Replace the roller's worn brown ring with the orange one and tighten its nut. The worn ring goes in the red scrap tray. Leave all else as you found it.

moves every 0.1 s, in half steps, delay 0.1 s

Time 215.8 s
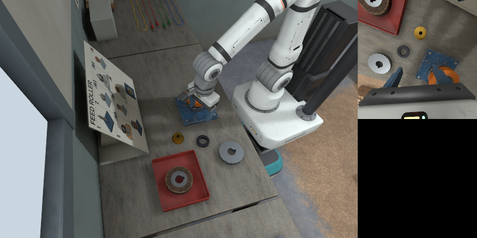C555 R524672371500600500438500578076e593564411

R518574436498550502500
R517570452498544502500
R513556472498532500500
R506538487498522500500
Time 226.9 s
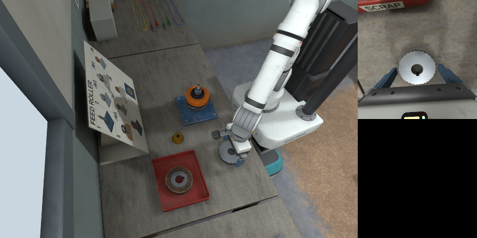C555 R555697344500600500475500597110e588567394

R500512500
hold
hold
R500498502500500500475
hold
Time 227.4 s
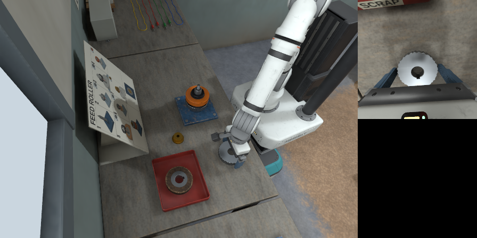C555 R555700344500600499475500597110e587568392

R500500500
hold
hold
hold
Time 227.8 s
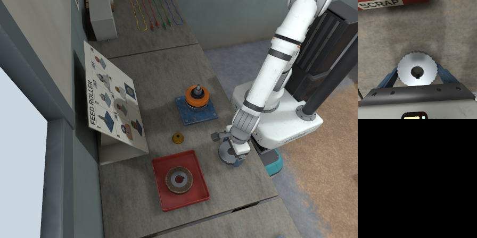C555 R555699344500600500475500597099e587568392

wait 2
R500486500
R502470500
R499448508
R494436519
R483426538
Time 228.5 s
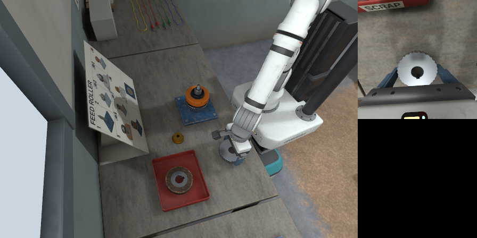C555 R555695345500600500475500597099e589566396

R471426556
R464430571
R465432577
R467430577
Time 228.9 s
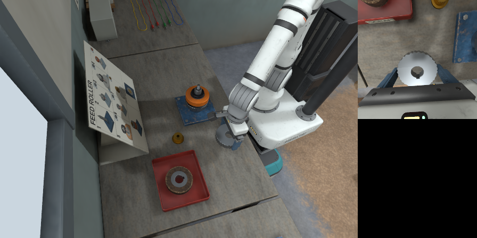C555 R550681356500600499475501597099e597563410

R469428578
R467430577
R465434579
R460440582
